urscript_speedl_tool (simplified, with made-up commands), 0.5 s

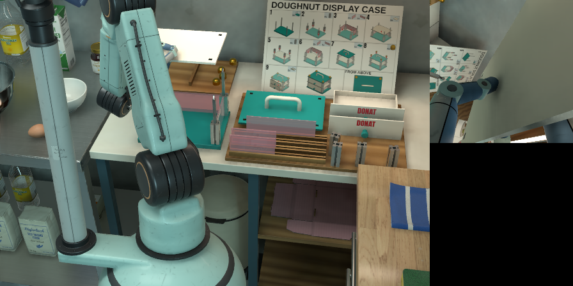R -152 820 1483, 51 -7 86, -1 -100 -8, 0, tips 0 -12 143, 6 4 141, -4 4 140. Base. Camera 1088, -2 61 79, 100 3 0

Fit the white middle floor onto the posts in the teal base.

speedl(in_tool([-0.048, -0.024, -0.063, -0.01, 0.02, 0.01]), a=5)
rq_move(215)
set_thumb([0.000, 0.000, 0.000])
set_index([0.000, 0.000, 0.000])
set_middle([0.000, 0.000, 0.000])
set_base([0.000, 0.000, 0.000])
